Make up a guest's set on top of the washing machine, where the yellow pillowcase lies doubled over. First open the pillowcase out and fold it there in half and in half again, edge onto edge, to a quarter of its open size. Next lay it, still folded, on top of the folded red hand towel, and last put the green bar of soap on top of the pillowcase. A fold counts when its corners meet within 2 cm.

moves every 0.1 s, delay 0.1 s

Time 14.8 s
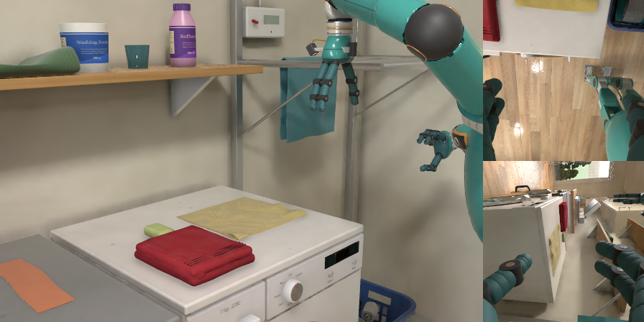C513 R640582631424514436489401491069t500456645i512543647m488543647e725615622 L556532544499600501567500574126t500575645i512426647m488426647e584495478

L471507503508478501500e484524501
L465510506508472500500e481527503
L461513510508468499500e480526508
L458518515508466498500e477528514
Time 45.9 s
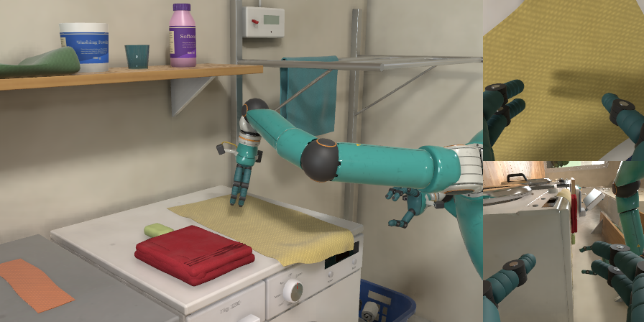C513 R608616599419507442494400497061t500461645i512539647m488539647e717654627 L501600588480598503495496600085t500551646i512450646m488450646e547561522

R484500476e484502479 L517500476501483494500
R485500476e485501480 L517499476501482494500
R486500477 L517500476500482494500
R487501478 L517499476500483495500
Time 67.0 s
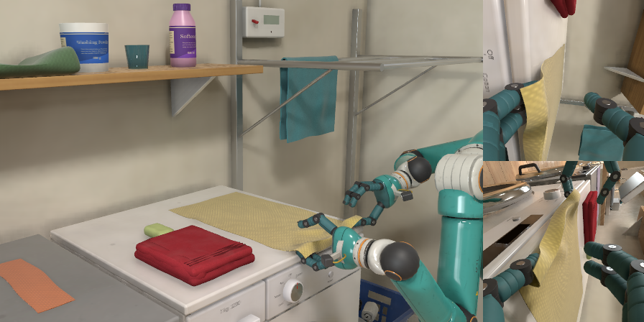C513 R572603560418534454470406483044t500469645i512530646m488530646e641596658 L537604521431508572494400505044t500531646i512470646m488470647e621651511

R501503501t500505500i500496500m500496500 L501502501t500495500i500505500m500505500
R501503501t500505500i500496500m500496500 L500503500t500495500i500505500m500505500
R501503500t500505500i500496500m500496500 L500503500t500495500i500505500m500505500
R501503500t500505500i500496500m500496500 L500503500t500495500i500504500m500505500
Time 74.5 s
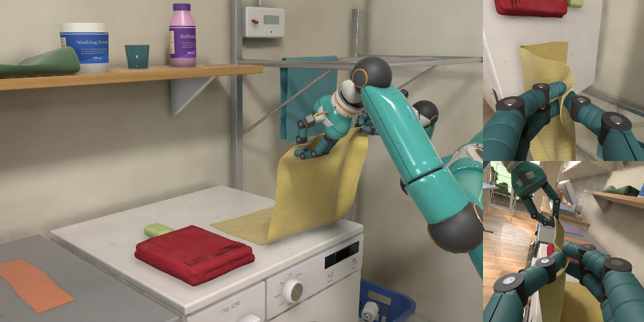C513 R574551561418508444444472578000t500494646i512507648m488507648e638608635 L533555523456570556456429555000t500506647i512495647m488495648e592572460

R483517518487505489500 L480516519492499494500
R483515519487504489500e507512498 L480514520492498494500
R481514520486505489500e506510498 L479513522491498493500
R479513522487505490500 L478511523491499493500
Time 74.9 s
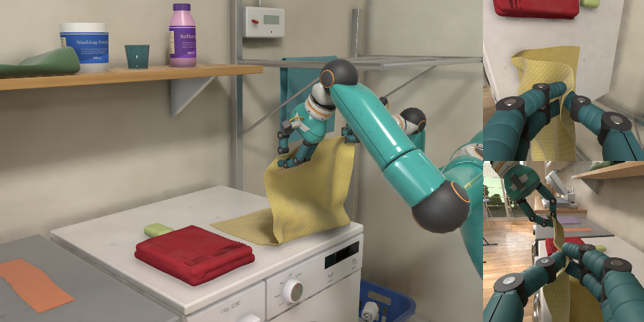C513 R566558568416511448447497585000t500494646i512506648m488507648e641614633 L524562531463580546449440562000t500506647i512495647m488495648e584563465

R478512523487505490500 L477510523491499493500
R477511524487505490500e502501507 L477510523491498493500
R477511524487506490500e500498511 L478510523491498493500
R478511524487506491500e501500504 L480510522491499493500
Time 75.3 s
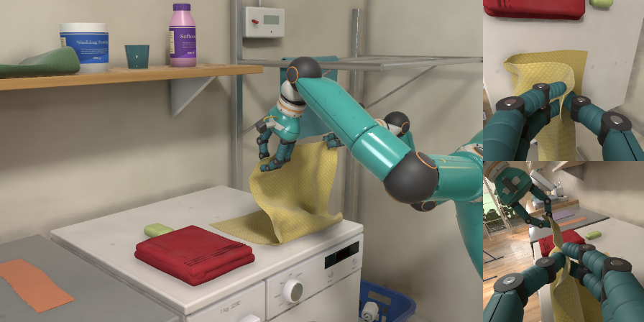C513 R556564578414515452455522587000t500494646i512506648m488507648e642615634 L514567541472590534441456568000t500506647i512495647m488495648e573554477

R480512520487505491500e501502497 L481511520491499493500
R482514518488505491500 L482513518492499494500
R484516518489505492500 L484515517493499495500
R485517517490505493500 L484516516494500496500
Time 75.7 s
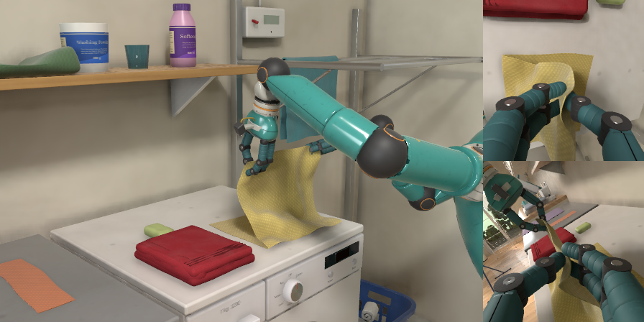C513 R547570587412518455467544584000t500494646i512506647m488507648e643616633 L506573549482596522437471572000t500506647i512495647m488495648e565548490

R485519515491504494500 L485517515494500496500
R486521515491504494500e503504502 L486518514494500496500
R487522514491505493500e503502510 L487519514494500496500
R488523513491505493500e503502507 L488521513495500496500
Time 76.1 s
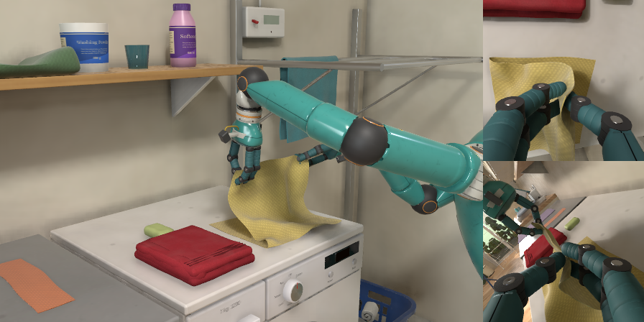C513 R541579594412521458477558578000t500494646i512506647m488507648e644618634 L500580555488598513435482574000t500506647i512495647m488495648e560545502

R488524512491504493500e504505500 L488522512495500495500
R489525511491504493500e504507495 L489523511494500495500
R491524510492504494500e504507494 L491523510494500496500
R495515507495503496500e503505496 L494514506497500498500
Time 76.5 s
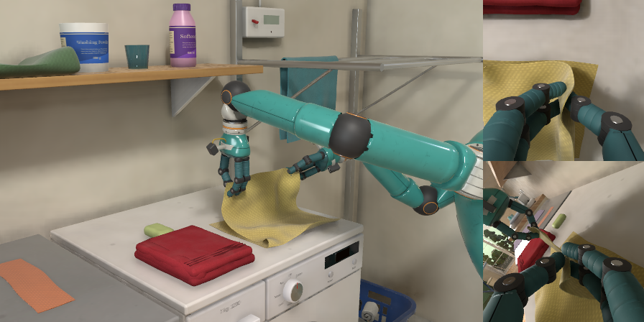C513 R536589599412525461489570571000t500494646i512506647m488507648e646620633 L495591560496600505434494575000t500506647i512495647m488495648e556546514

Re501502499
hold
hold
R500500500
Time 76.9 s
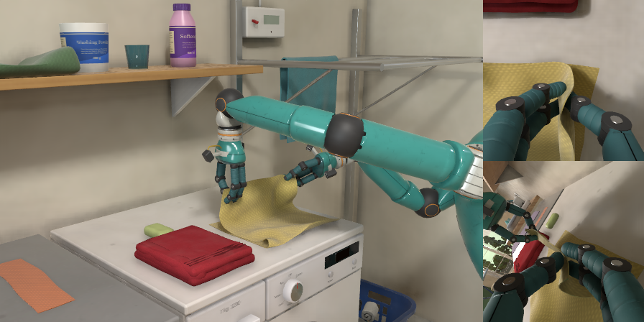C513 R535592600411526462492572569000t500494646i512506647m488507648e646621632 L494593561497600503434496575000t500506647i512495647m488495648e556546515

hold
hold
L500500500
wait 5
R506490495505498504500 L505490494501500501500
R512480489510496508500 L511480489502500502500
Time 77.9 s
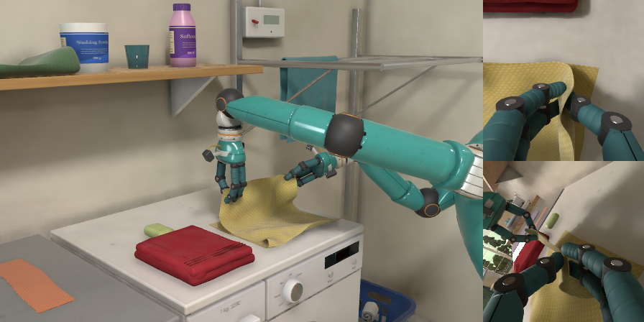C513 R535591599411526462491571570000t500494646i512506647m488507648e646621633 L495592561497600503434495575000t500506647i512495647m488495648e556546513

R515475486513495509500 L514476485502500502500
R515477486513494509500 L514477485502500502500
R515477485513494509500 L514477485503500502500
R516476484513494509500 L515477484503500502500
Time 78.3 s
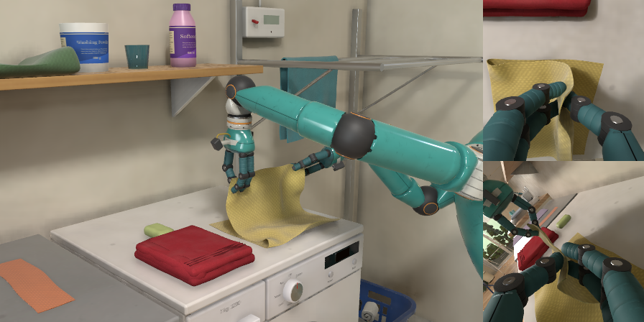C513 R541581594411521459476555580000t500494646i512506647m488507648e645619635 L500582555493600507434490575000t500506647i512495647m488495648e560545503

R516475484513494509500e495489511 L516477483502500501500
R517476483512494508500e495488511 L517477483502500501500
R518474482511495508500e494487507 L517475482503500502500
R519472481509495508500 L518473481503500502500
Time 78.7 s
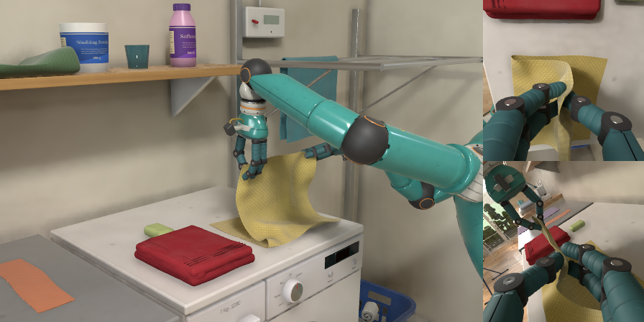C513 R549570586412518455463535586000t500494646i512506647m488507648e642614639 L508572548490599511435485574000t500506647i512495647m488495648e564546494

R520470480508495508500 L520472480503500502500
R520471480508496507500 L520472480503500502500
R518477482507497506500 L517477481502500502500
R515483485505497505500 L514484484502500502500
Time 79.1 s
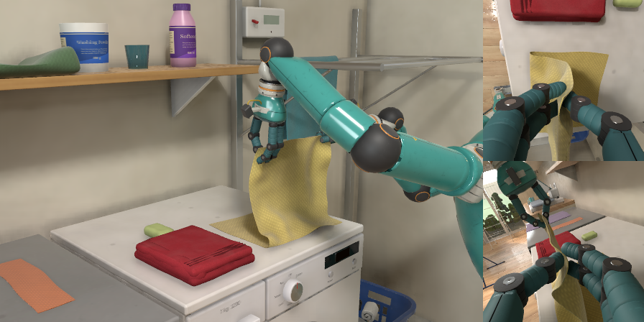C513 R557557578414514452455520587000t500494646i512506647m488507648e639608639 L516559540486598516436479573000t500506647i512495647m488495648e567548487

R514487486505496505500 L514488485502500501500
R516492484505496505500 L516492484502500501500
R519497482505497506500e500499501 L518498481502500502500e518501477
R519502481505497505500 L519504480502500502500e520503475
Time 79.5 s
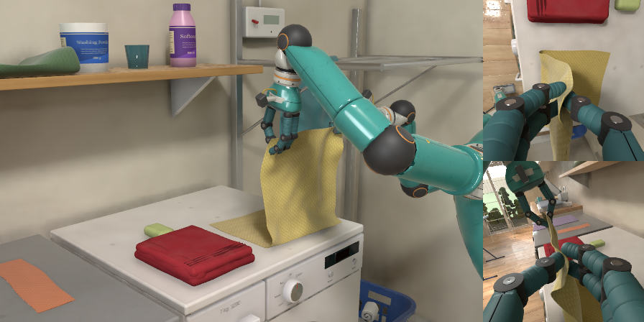C513 R564553571415511448449509585000t500494646i512506647m488507648e638606638 L523555533483597519436475573000t500506647i512495647m488495648e573547479

R517506482505497504500 L518508481502500501500
R512510487503498503500 L511511487
R507513493502498502500 L505514493501500500500
R502517497 L502519497
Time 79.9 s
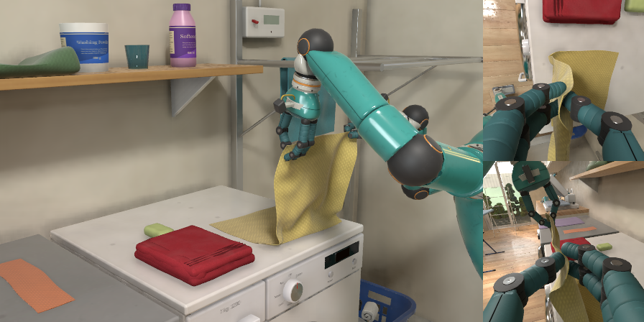C513 R570556564416509446446501584000t500494646i512506647m488507648e639609638 L529559526482596521436472572000t500506647i512495647m488495648e580550471

R501520499 L501521498500500500500
R501514499 L500514499
L499505500
hold
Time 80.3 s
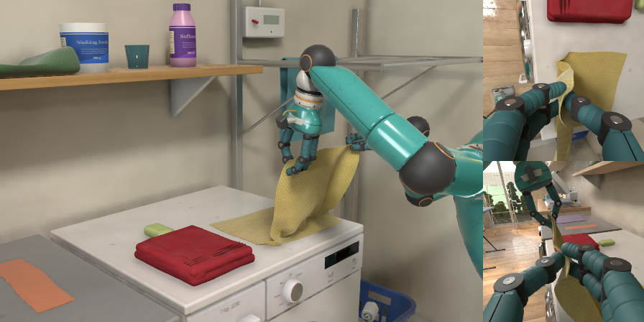C513 R571562563417509445445500584000t500494646i512506647m488507648e642614638 L530565525481596521437472572000t500506647i512495647m488495648e583552468

R500500501
hold
hold
L500500500
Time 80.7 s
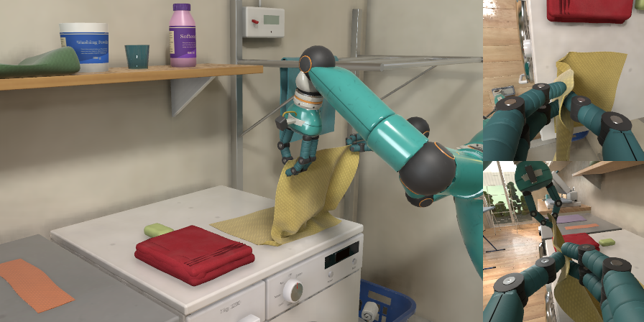C513 R571562563417509445445500584000t500494646i512506647m488507648e642614638 L530565525482596521437472572000t500506647i512495647m488495648e583552468

hold
hold
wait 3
R501488499503499503500 L501488498504501503500
R502477499506498505500 L502476497507501506500
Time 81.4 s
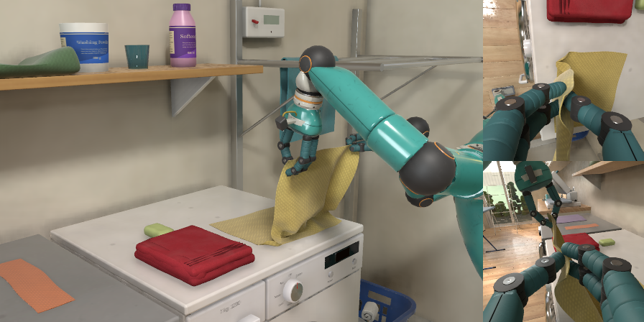C513 R571560563417508445445498583000t500494646i512506647m488507648e641612638 L530563525480595523438469572000t500506647i512495647m488495648e583552468

R504474498507497506500 L504473495508502507500
R505477497507497506500e490476508 L504476495509502507500
R505480496507498506500 L504479495508502507500
R505482495507498506500 L505482494507502506500e508504493
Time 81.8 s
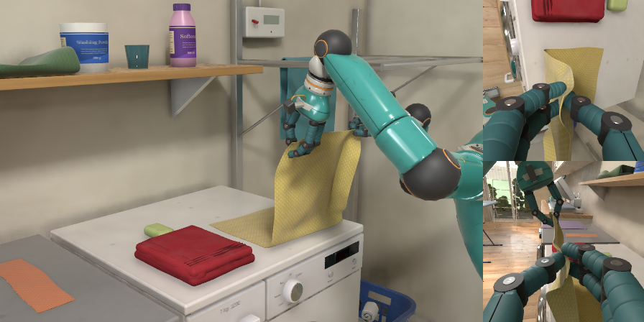C513 R572550562418507443443484580000t500494646i512506647m488507648e637602641 L531552524471589535444454569000t500506647i512495647m488495648e585555466

R507485494507498507500 L507485492507502505500e512501491
R509487493506498507500 L508487491506501505500e514501490
R510489492506499507500 L509488491506501505500e513502491
R510491491506499506500 L508491491506502504500
